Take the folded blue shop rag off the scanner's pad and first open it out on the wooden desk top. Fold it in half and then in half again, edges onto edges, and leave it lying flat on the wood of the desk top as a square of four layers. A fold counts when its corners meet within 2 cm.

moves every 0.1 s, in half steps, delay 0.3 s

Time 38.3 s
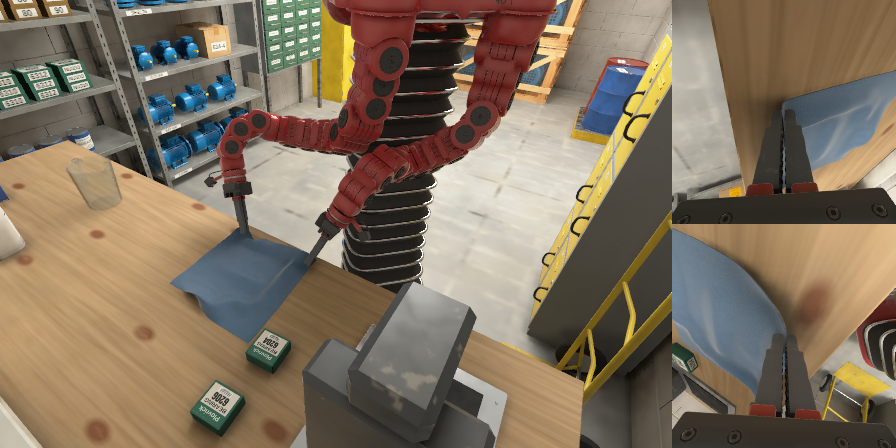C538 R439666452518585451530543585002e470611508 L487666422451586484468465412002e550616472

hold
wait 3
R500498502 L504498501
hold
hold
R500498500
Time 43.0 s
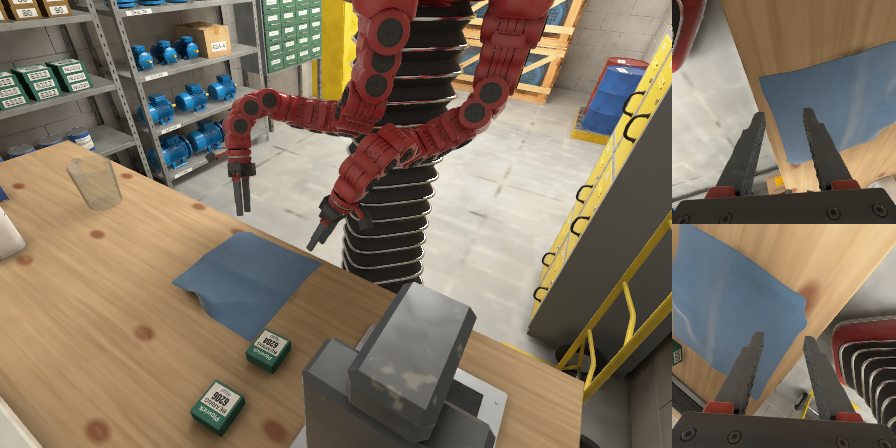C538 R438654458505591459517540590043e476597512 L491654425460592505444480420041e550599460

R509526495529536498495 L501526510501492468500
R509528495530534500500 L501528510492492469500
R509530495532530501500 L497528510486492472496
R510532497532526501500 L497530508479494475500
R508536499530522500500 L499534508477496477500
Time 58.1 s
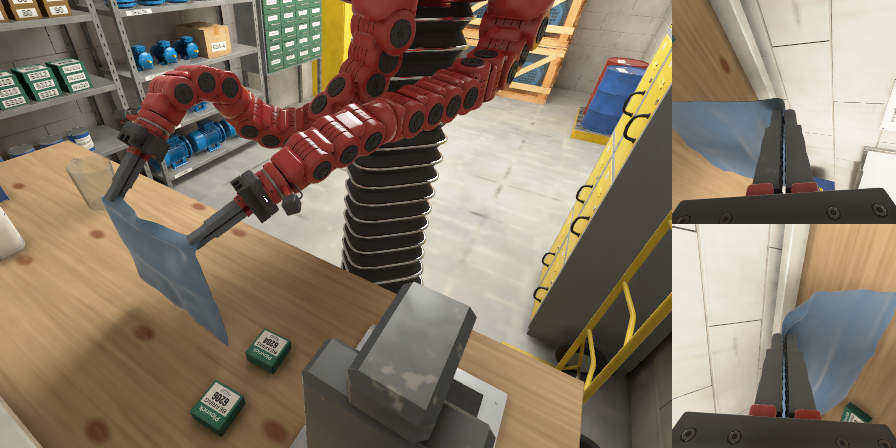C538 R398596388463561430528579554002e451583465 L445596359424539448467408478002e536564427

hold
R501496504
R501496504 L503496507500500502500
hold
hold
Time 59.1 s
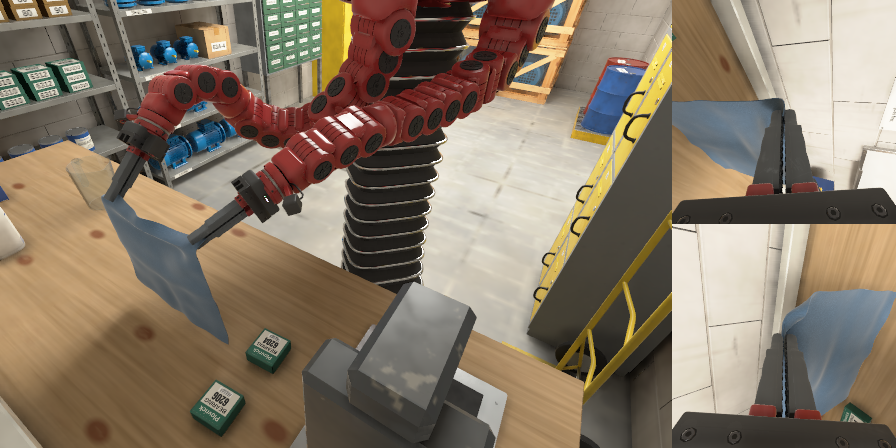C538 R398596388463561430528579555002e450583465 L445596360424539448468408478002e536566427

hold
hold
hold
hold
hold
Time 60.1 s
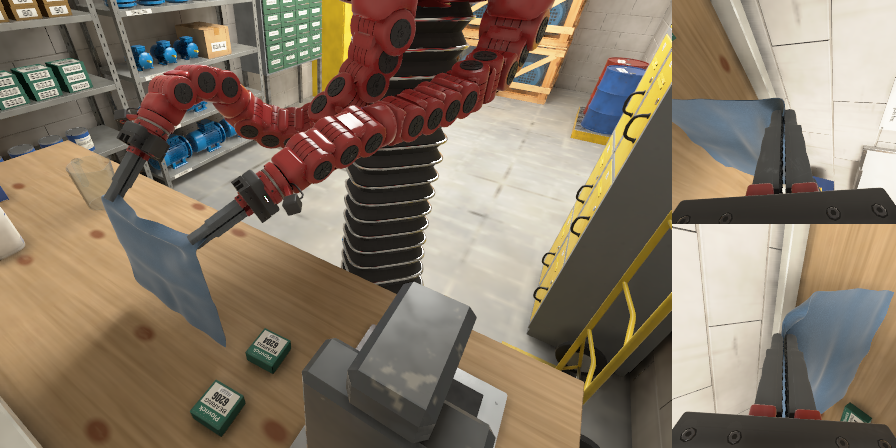C538 R398596388463561430528579554002e450583465 L445596360424539448468408478002e536566427

hold
hold
hold
hold
hold
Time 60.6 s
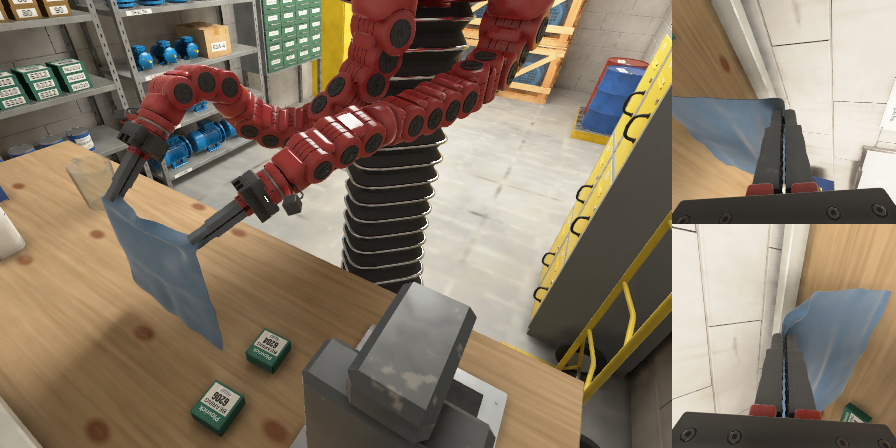C538 R398596388463561430528579554002e450583465 L445596360424539448468408478002e536566427

hold
hold
hold
R508516511502502498500 L508516513502502498500
R515536522503502496500 L515534524503504494500
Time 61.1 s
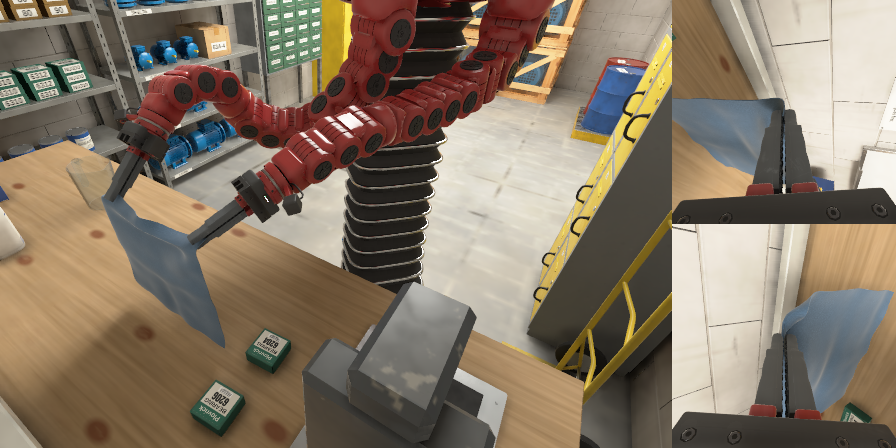C538 R398596388463561430528579554002e450583465 L445596360424539448468408478002e536566427

R523550536503500496500 L523550538505506493500
R531552549 L529550551505506493500
R541546567498496498500 L541546567507508493500
R551542582498494500500 L549536582507508493500
R559544595500492500500 L557542593509508493500
R562548600500492500500 L562552602509508493500
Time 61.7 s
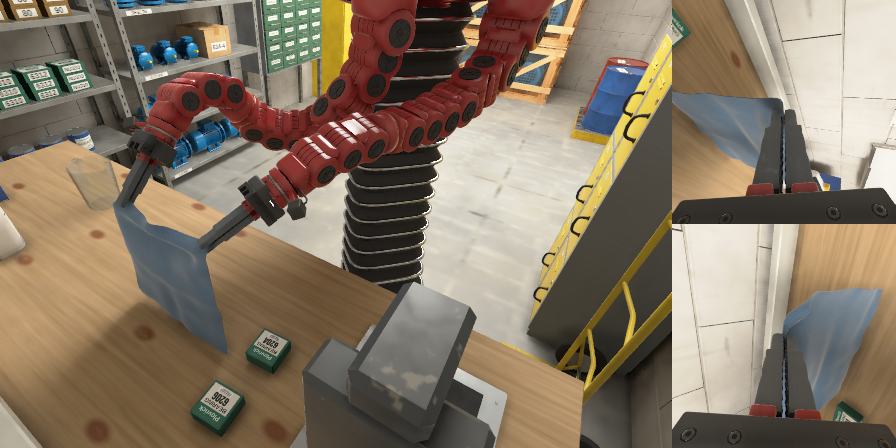C538 R400602392463563431530578555002e453587469 L448602364424543451464410477002e538574430

R562566602 L562568602509506491500
R561576598501494496500 L558580599508504489500
R559588595 L555588595506504489500
R558590591501496496500 L556594591506502489500
R558594591501498496500 L556598591503504490500
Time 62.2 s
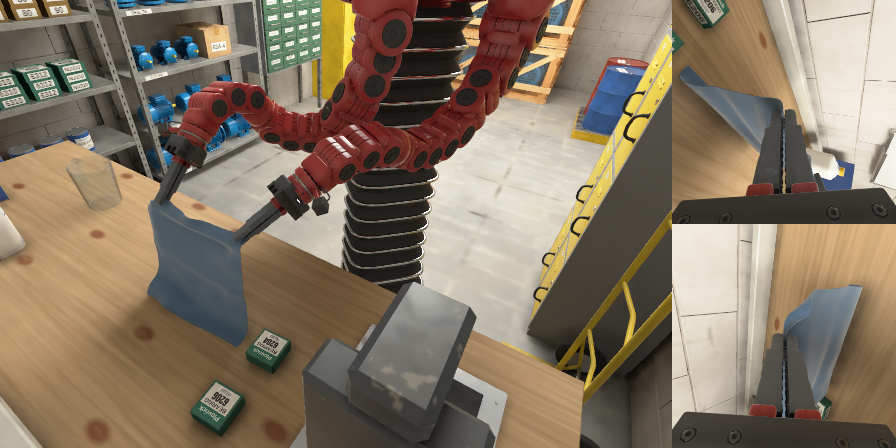C538 R411611408465562430527578556002e462596486 L458611380424549457459413474002e546592441

R558594591 L556598591503504492500
R558598591 L556598591503504494500
R556596589 L554598591503504494500
R556596587500500498500 L552594586503504494500
R552594586502500498500 L552598586505504495500
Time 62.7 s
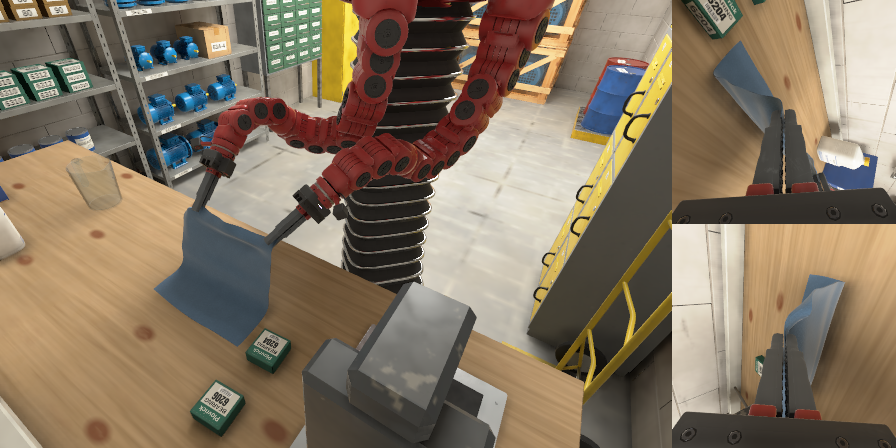C538 R421628425468564430528577557002e478607501 L468628397427555460453416472002e554607456

R553596584 L551596584505504497500
R551592582504500499500 L551594582505504497500
R550582576 L547586580
R546572571502504500500 L544574573
R541562565500504502500 L541564565500502498500
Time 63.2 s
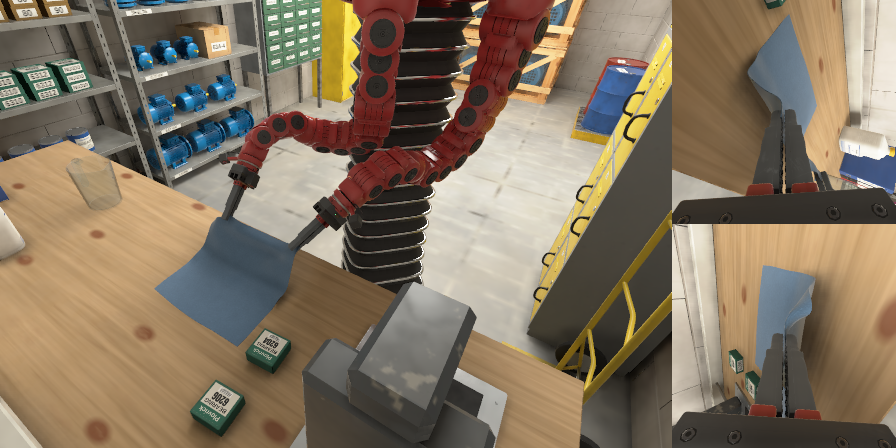C538 R431647441468564430529576557002e496615510 L478646413428558463449419471002e564619470

R539556554497504504500 L536558556501500496500
R535554535495502505500 L529554538499498496500
R528548518495500505500 L523548523499498496500
R520534505 L515536510499498496500
R510520501
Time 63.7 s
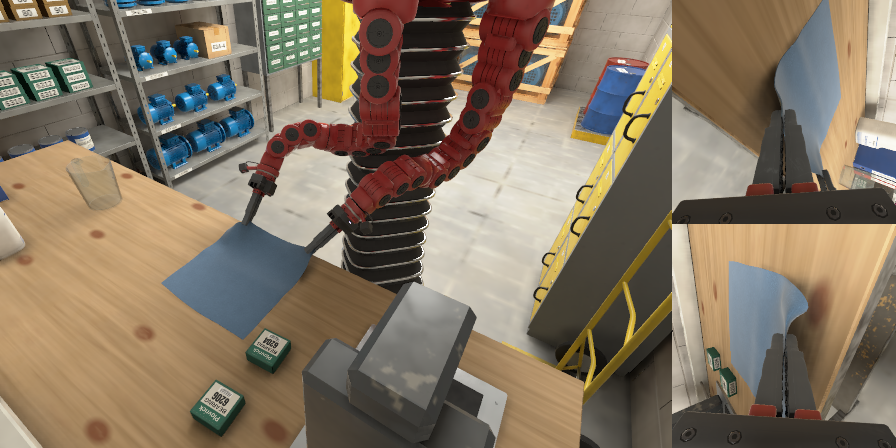C538 R439661454467564431530576557002e510619514 L487661426428560465447420471002e574627481

R506508501500500502500
hold
hold
hold
hold
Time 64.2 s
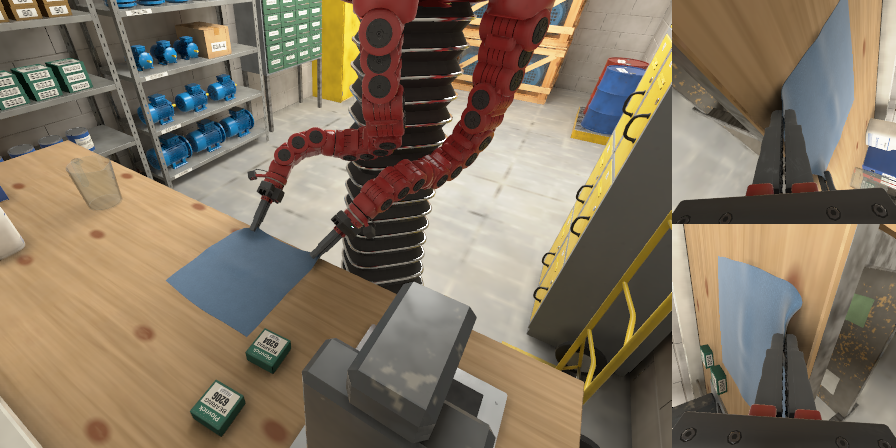C538 R443668456466562430528578556002e515623513 L489667428430561464446421471002e576629484

hold
R500498500 L500498500
R500498498 L500500498
hold
L500500498
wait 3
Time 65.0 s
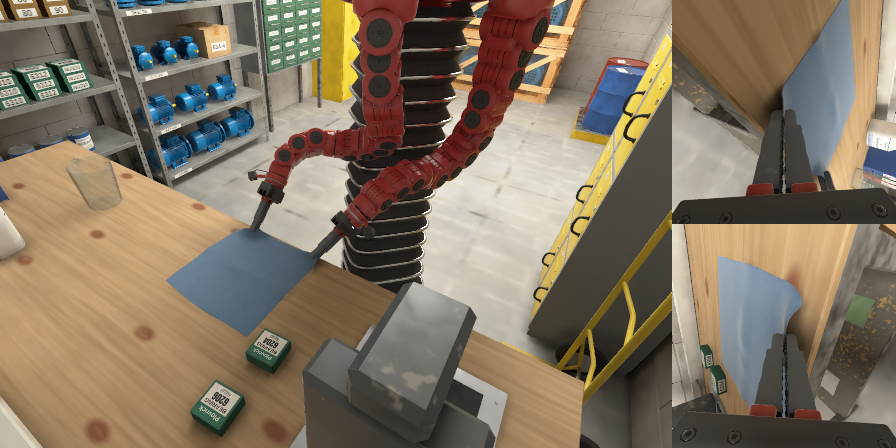C538 R443668456465562430528578555002e516623513 L489668428430562464446421471002e576629484

R500494500500500500514 L500494500500500500514
R500492498500500500516 L500492500500500500516e491496505
R502490500 L500490500e493494507
R503490505500500500514 L506492503e499496510
R510492518 L517492509e512500514
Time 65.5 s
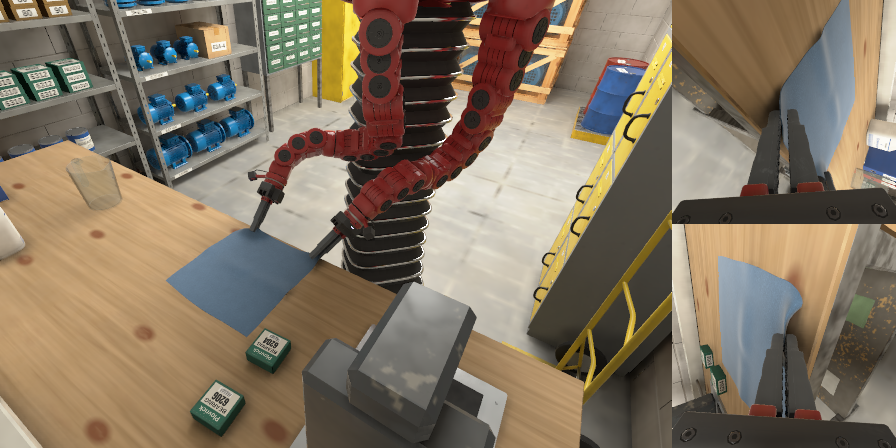C538 R443668455465562430528578556002e516623513 L489668428430562464446421471014e576629484

R516492531500500500504 L530492516500500500506e523502522
R521490539 L537488522e531504523
R520482541500500500506 L539482522498500500506
R517470535 L532470517
R513462524 L524464514
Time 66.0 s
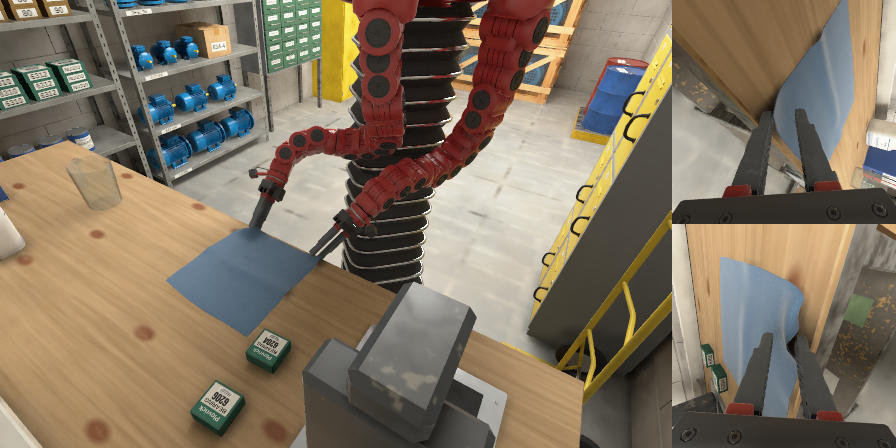C538 R444666457465562430528578556024e516622514 L491667429430562464445421471024e576629485

R508468513 L513468508
R505478507 L506476503
hold
hold
hold
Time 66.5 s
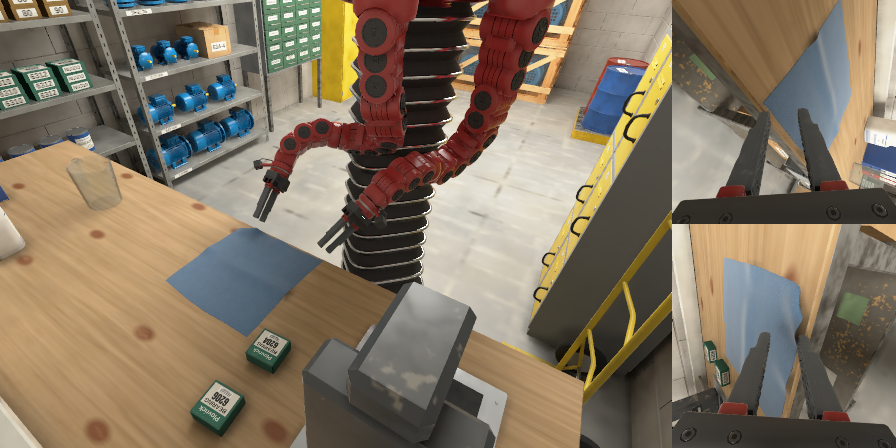C538 R447661463465562430528578556030e520619517 L497661432430562463445421471030e581628489

hold
R488490486501504492504 L498496502498506498504
R474482470502510484509 L496494499495512495509
R462474456506518475500e433470500 L490490499491518493500
R459472448507524469504e424466495 L488490498490522488506
R460474444507530467500e421464489 L484488502488526486500
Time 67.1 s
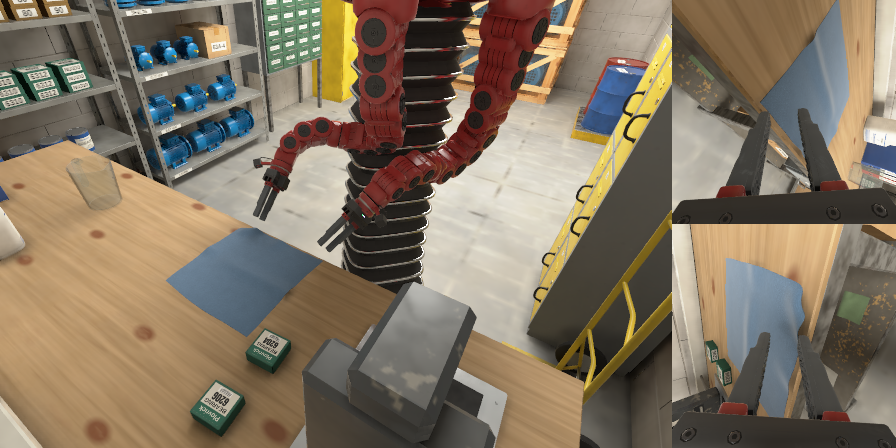C538 R446660462466563430529578556035e520619517 L496661432430562464445421472030e581628489

R462476440507534465504 L481488505488526486504
R465478436507538465500 L481488507486528486500
R465480434509540465504 L480490509484526486505
R465482432511542467500 L480492509482524485500
R466484430515542468504 L480492509482522485504
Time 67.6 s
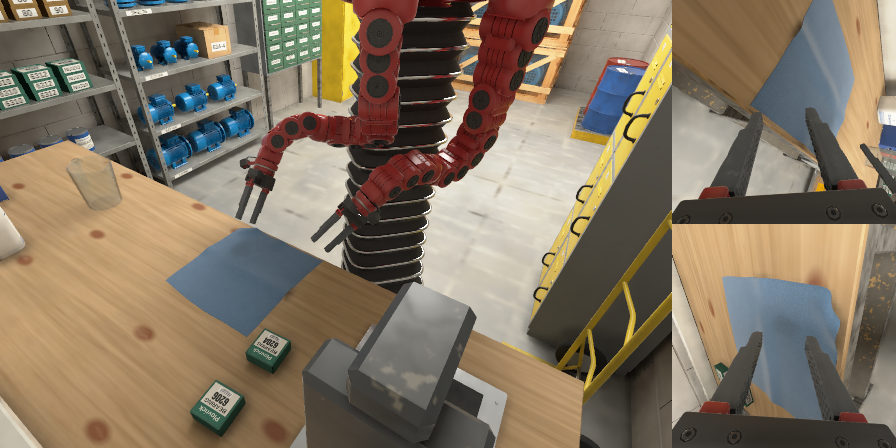C538 R439656452469572439553567552047e506613516 L493659431430565470436424487047e580627482

R470488429517542468500 L480496509480520487500
R470490427517542468505 L482498510479518489504
R472492427519542468500 L482502512477516493500
R472494427519542468503e407474388 L484502512477514495504
R476496428519542468500e407460388 L484504514472512496500
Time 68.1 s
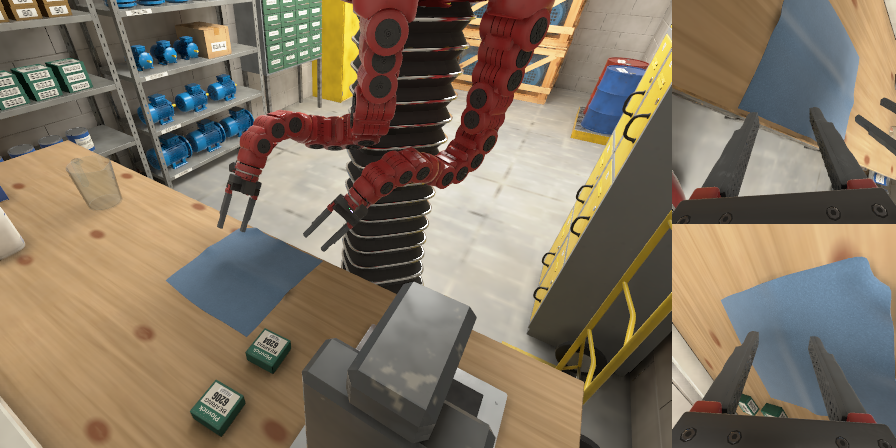C538 R432654439472584453578548539060e489609505 L489658433432568472428430505060e577625477

R476496430521540469504e410446392 L482504516470510496503
R480494430519540468500e418440393 L480502515468510495500
R483494435519540468503e427438388 L476498515466510495503
R489496438517542468500e442440387 L474496514466510495500
R493494438516542470500e454446384 L471494516465510493500
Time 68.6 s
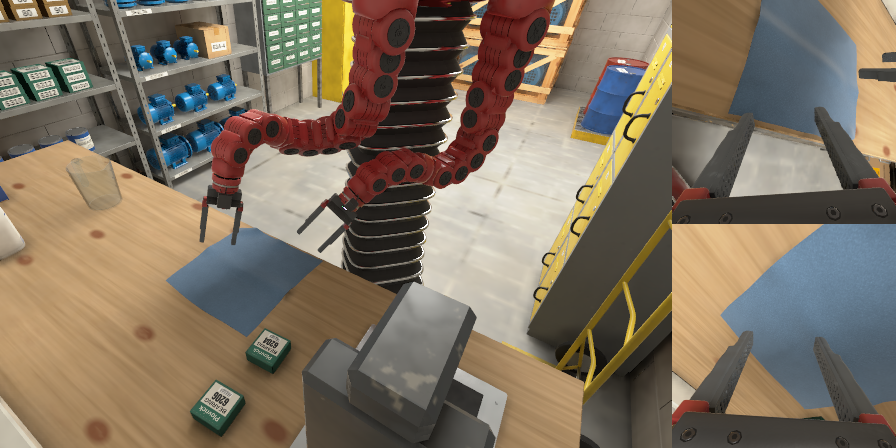C538 R426654425480593470594527521067e471604485 L486659435432566467427436523067e577625477

R498498445516542470500 L467490518467510491500
R501500448516542472500 L463488517467508487500
R509508453518542474500 L459490516470508482500
R511512455517542478503 L458492514476506472503
R512516457518540484500 L458496512483504463500
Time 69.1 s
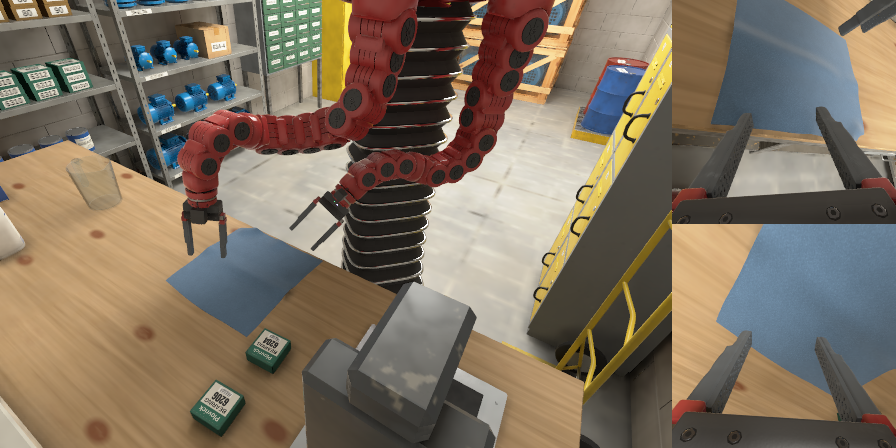C538 R424654414495598483600505496070e460594464 L480659437432560458426446541070e574626481

R510516457518538490500e520474390 L460502512490502456500
R512520461517534496500e527478399 L464508513495500451500
R512520461514532502500 L463510515501500450500
R512524461511530506500 L463516515507502449500
R512526461509526507500 L465516517514504447500
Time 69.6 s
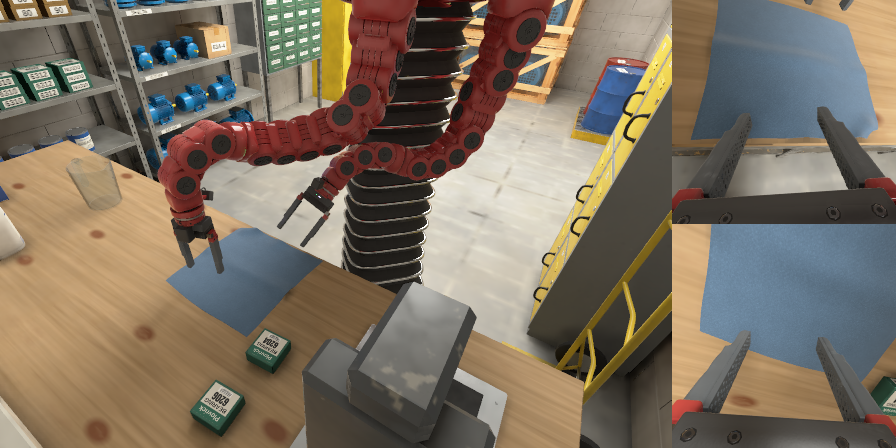C538 R425657404505600494595493470073e459590443 L472658439443567452420467550073e561622483

R510528461507526509500 L461516517517508450500
R508530459503522508500 L465520517521508453500
R507538467501518508500 L470528514517508466500
R506546475 L476536513
R502536484 L486530510
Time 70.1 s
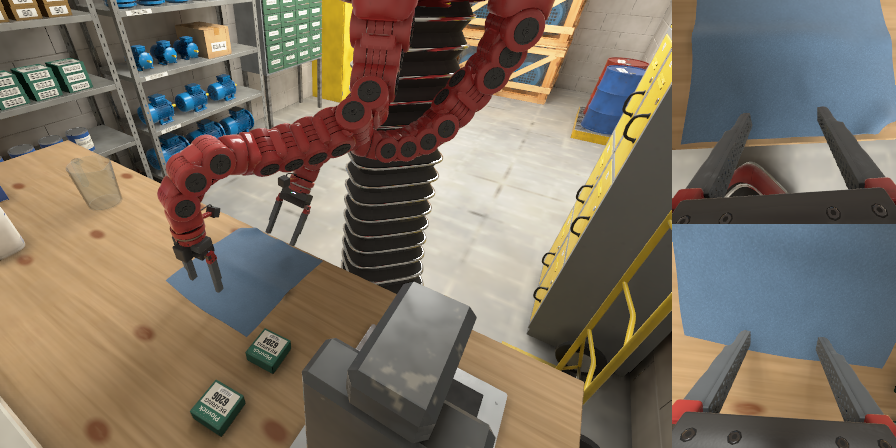C538 R427662396502600500588498453073e464588428 L465663441467584457414493551073e538609483

R503522494
L499506504
R502500500500500500500
hold
hold
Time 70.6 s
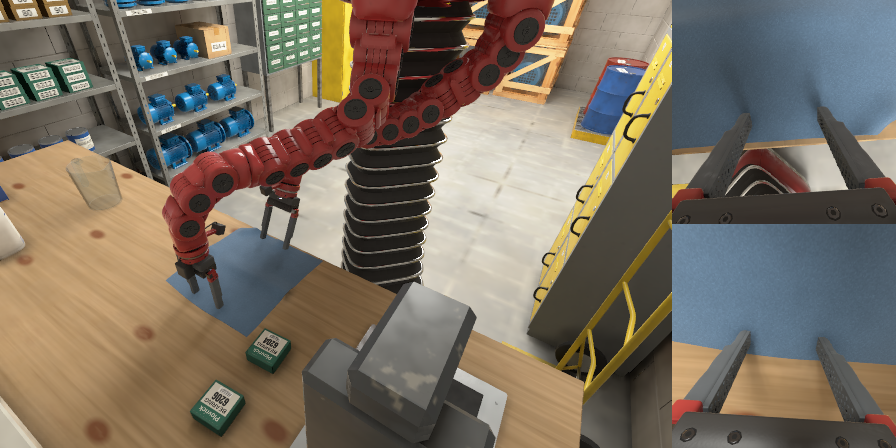C538 R427669392500600500585500447073e467590421 L460668443476590463415500553073e524597482

hold
hold
hold
hold
R503496505
L501496504
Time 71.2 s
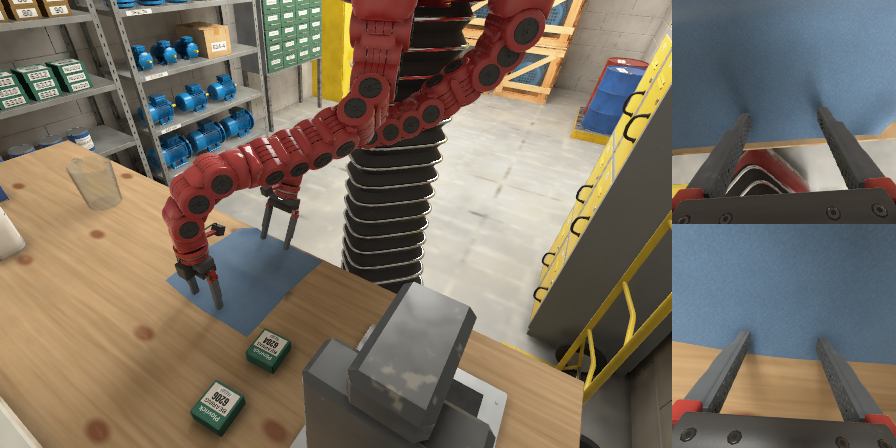C538 R427670392500600500585500447073e467589420 L461669443476590463415499553073e524597482

R503496505
hold
hold
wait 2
R504500503 L502504500500500498500
R506504501 L502510500
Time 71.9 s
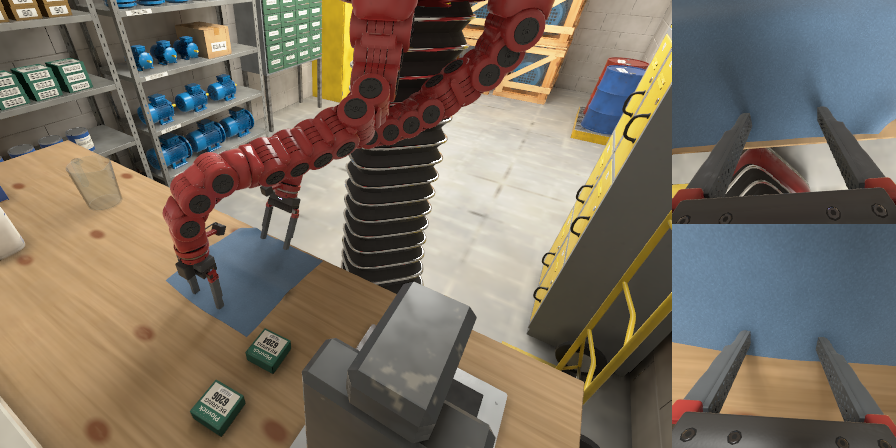C538 R428670392500600500585500447073e467590421 L461668443476590463415499553073e524598482

R506506501 L502512500
R504506501 L502512502
R504506503 L502510502500500500497
R502506502500500500493 L502510502500500500493
L502508502
R501504504500500500493 L502506502500500500493
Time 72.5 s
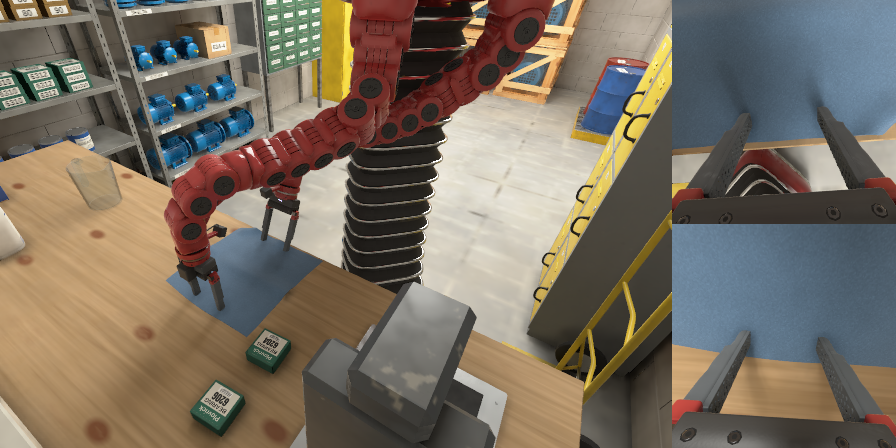C538 R428671392500600500585500447073e467590421 L461670443477590463415500553073e523597482

R501504504500500500493 L502504502500500500493
hold
R503506505
R503506505500500500493 L502504502500500498493
R503504507
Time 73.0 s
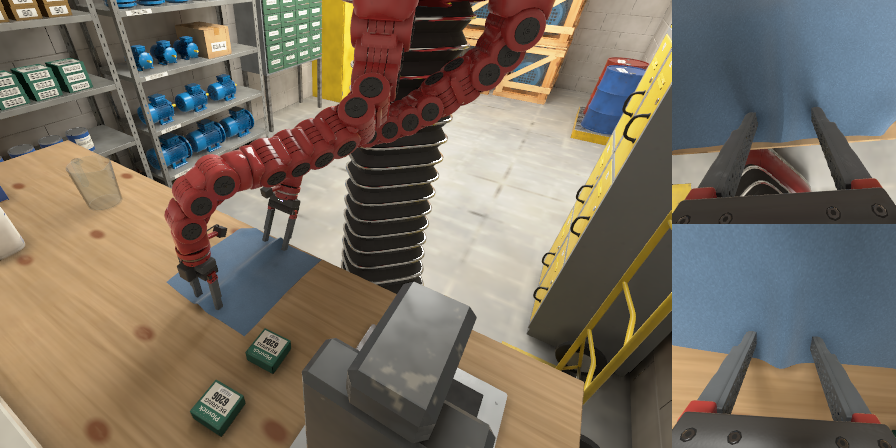C538 R428671392500600500585500447060e467590420 L461670443477590463415500553060e523597482

R503504507502500500493 L502504502500500498493
hold
R503504505502500498493 L504504503500500500493
hold
R503504507500500500494 L504504503500500500494
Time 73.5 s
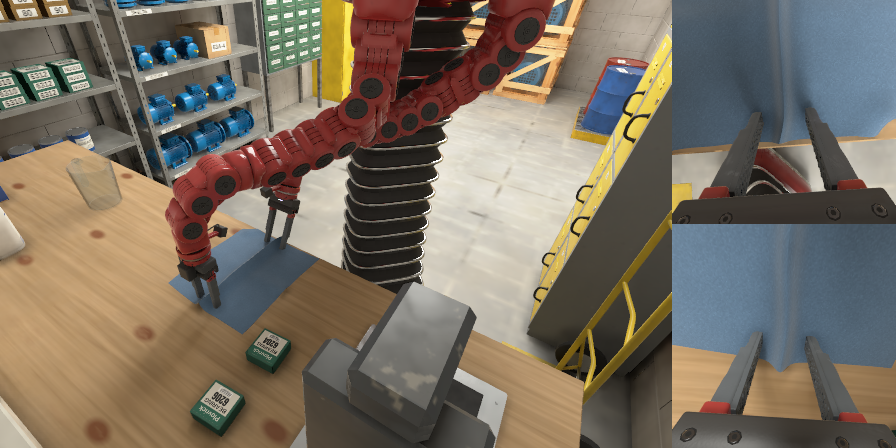C538 R428671392499600499585500447046e467591421 L461670443477590463415500553047e523596482

R503502507500500500500
R503504507500500500493 L504506503500500500493
hold
R503504505500500500495 L504504503500500498495
hold
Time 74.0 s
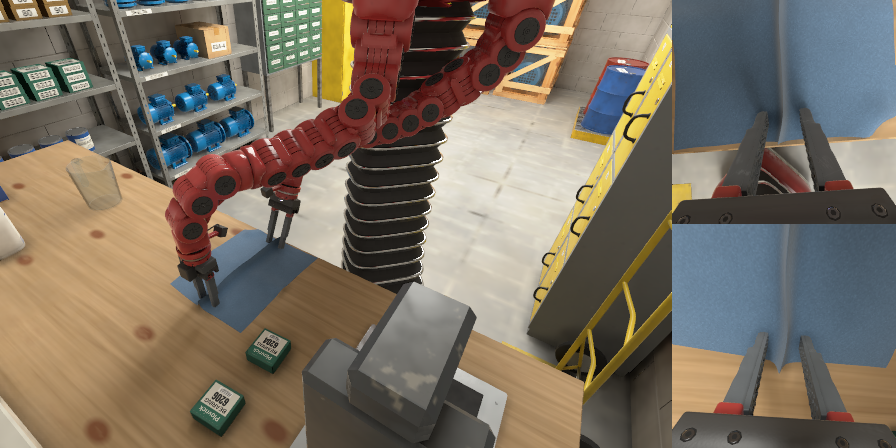C538 R428671392500600500585500447028e467591421 L461670443477590463415500553028e524597482

R504504503500500500493 L502506502500500498493
hold
R504504503500500498493 L504506503500500500493
hold
R501502504502500500496 L501506504502500500496
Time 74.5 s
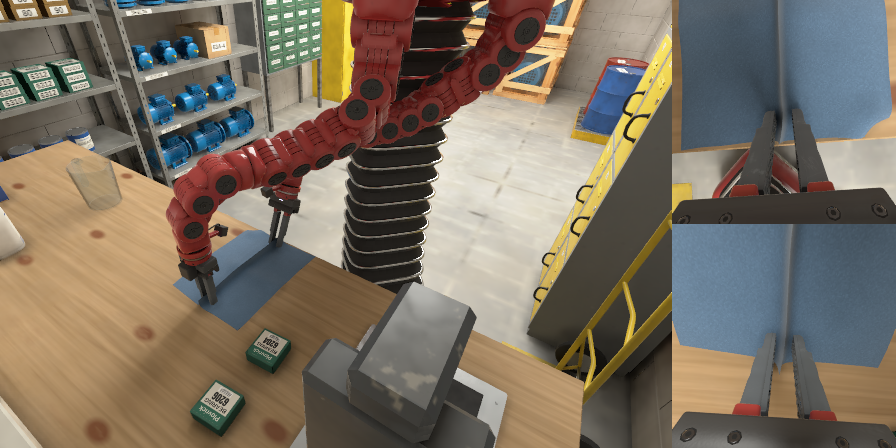C538 R428671392499600500585500447017e467591422 L461670443477590462415500553017e524597482

hold
R503504505500500500497 L501506504500500498497
hold
L503506505500502500497
hold
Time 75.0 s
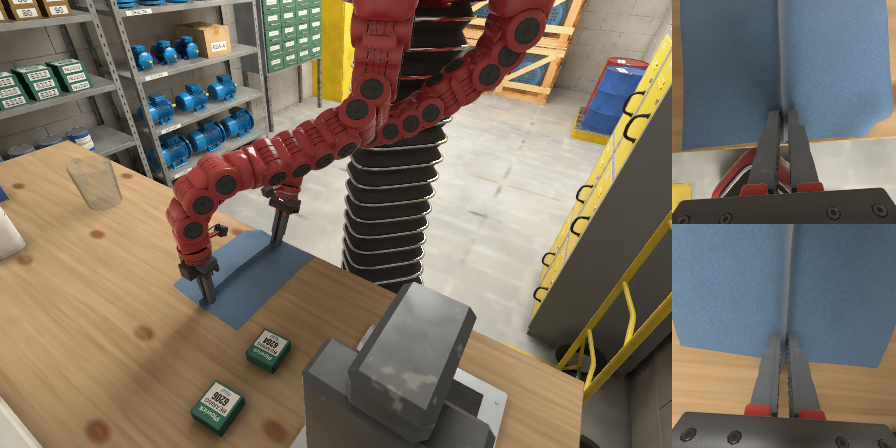C538 R428671392499600500585501447003e467591422 L461670444477590463415500553003e524597482

R503504505500500500497
L503504505500500498504
hold
R503504505502500500504
hold
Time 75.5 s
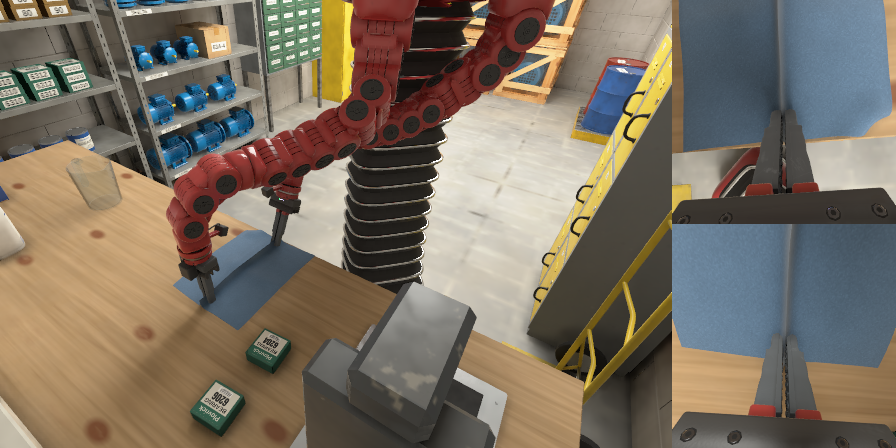C538 R429671393500600499585500447003e467591422 L461670444476590463415500553003e524598482

hold
L504504503502500500500
R502504502500500498500
hold
hold
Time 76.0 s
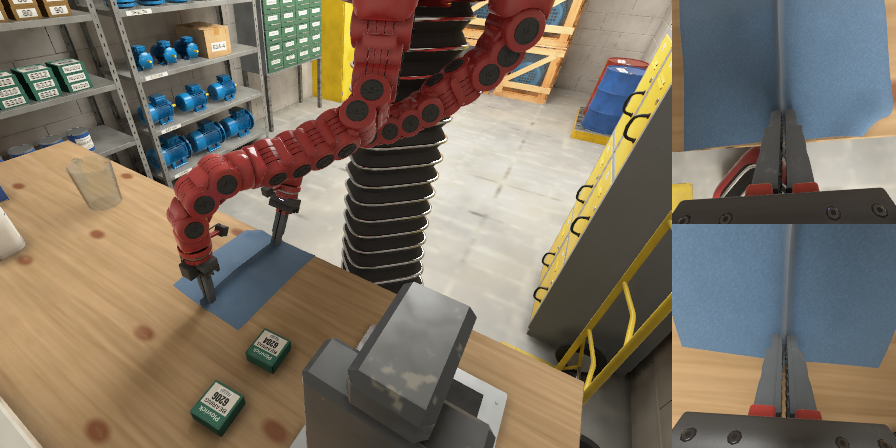C538 R429671393499600500585501447003e468591422 L461670444477590462415501553003e524598483

hold
hold
R501484504502500500500 L502486502496500497500
R501466504504502499500 L501466504494498497500
R499446504508502499500 L499446504492496499500
R499430506510500499500 L499432506492496499500
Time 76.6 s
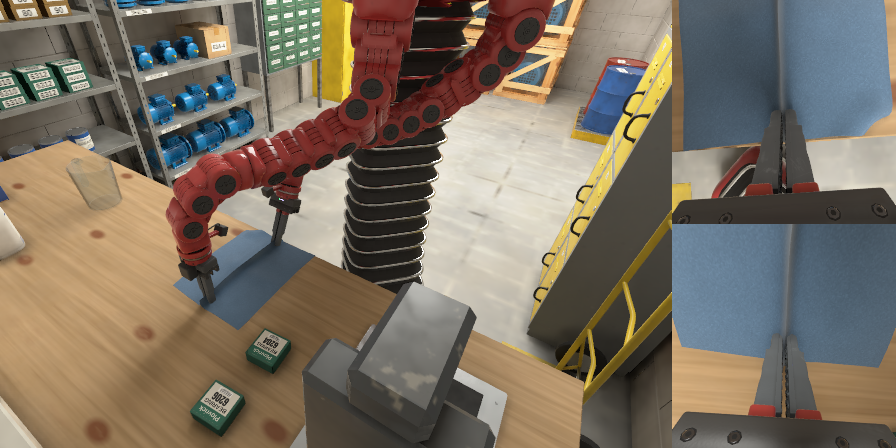C538 R429671393500600500585500447003e467591422 L461670444477590463415500553003e524598482

R496422514512500502500e500450474 L494424511492496503500
R493420519514502504500 L492420515493496503500
R488418525514504504500 L485416520495496507500
R488418529513506506500 L482416526495496509500
R481418534511506508500 L479418531498498512500
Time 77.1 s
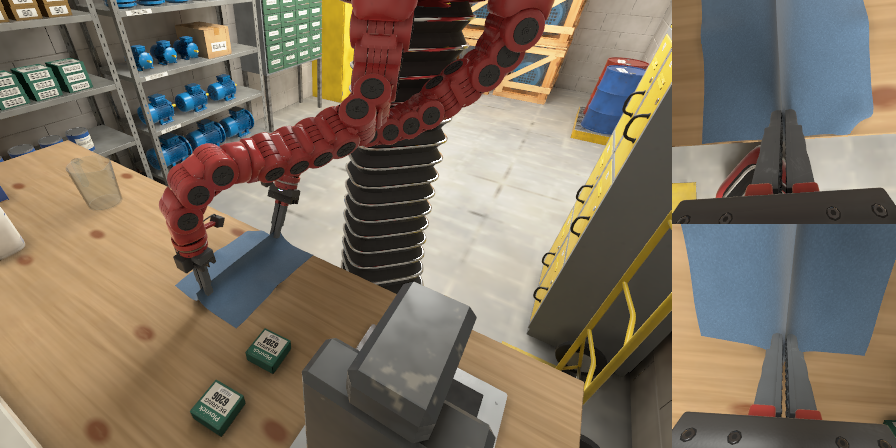C538 R428662393500600504585502447003e467586420 L461662444478589459414502552003e525597485

R481422536509506509500 L477422535500500514500
R478430537506504513500 L476432537506502515500
R474438539504502515500 L472438538512506516500
R474446539501496518500e492498555 L472450538522508517500
R476454537497492520500e484506572 L475456535530508516500
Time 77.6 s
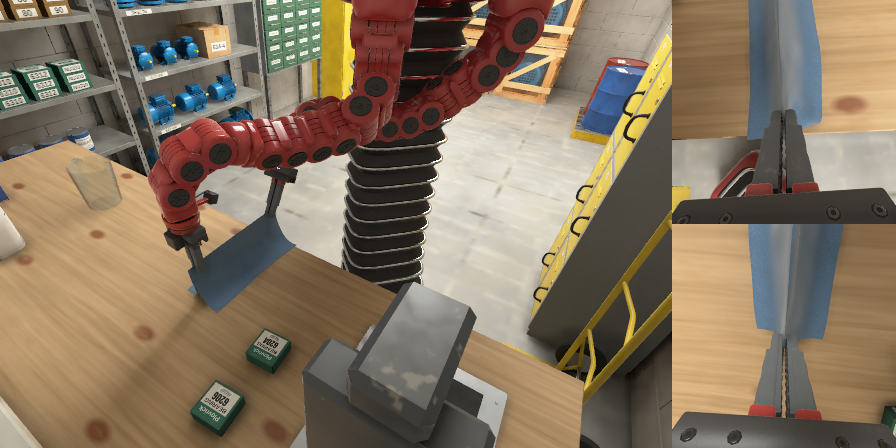C538 R425647397496599511583510445003e467578420 L458647449473586457414498550003e525594489

R486468528498492516500e487510565 L482468526527506512500
R495482520499494510500 L491480517519504507500
hold
hold
hold
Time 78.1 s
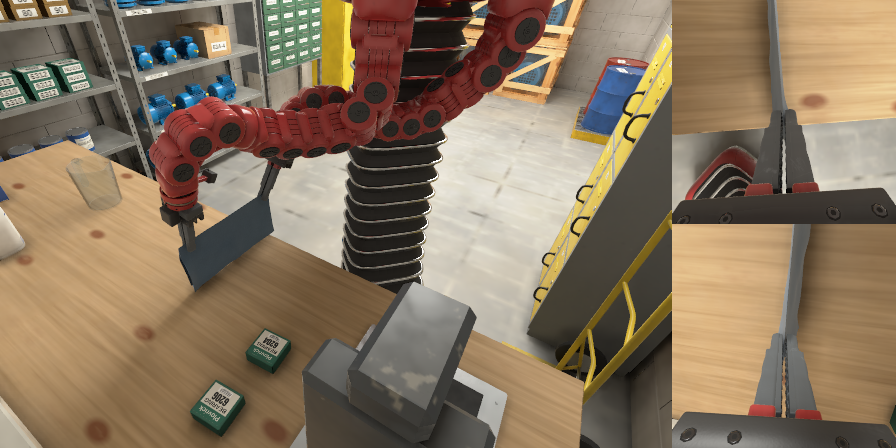C538 R420637404484598512582520447003e466577430 L453637455463587469416483552003e525590486

R501498504
hold
hold
hold
hold
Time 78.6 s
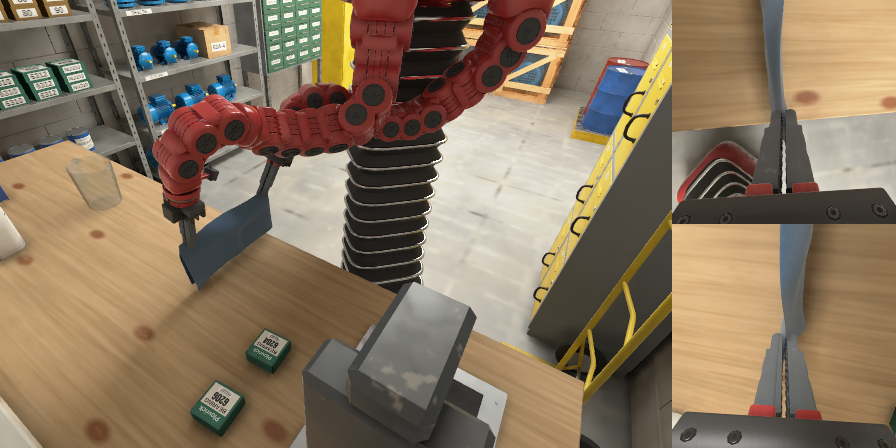C538 R420637404482598511583521448003e465577432 L452636456461588473417480552003e525589485

hold
hold
hold
hold
hold
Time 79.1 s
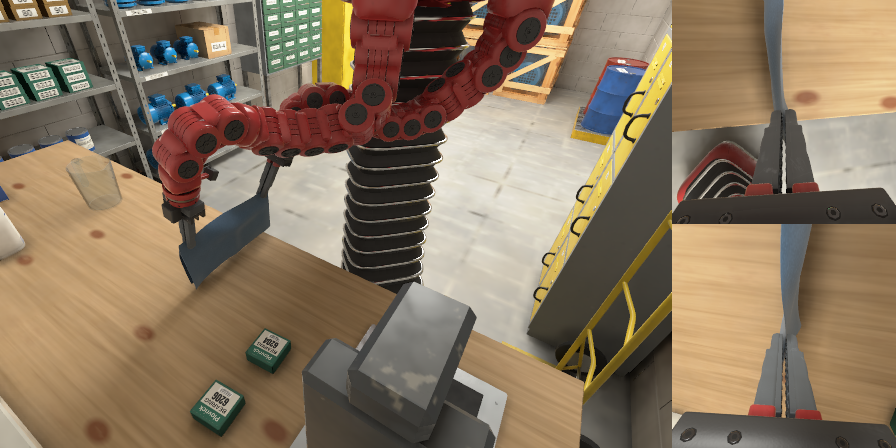C538 R420637404482598511583521448003e465577432 L452636456461588473417480552003e525589485

hold
hold
hold
hold
hold
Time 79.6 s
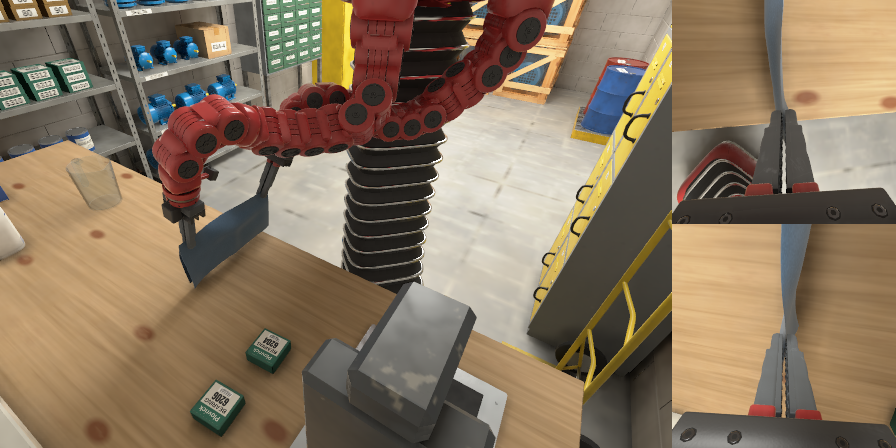C538 R420637404482598511583521448003e465577432 L452636456461588473417480552003e525589485

hold
hold
hold
hold
hold
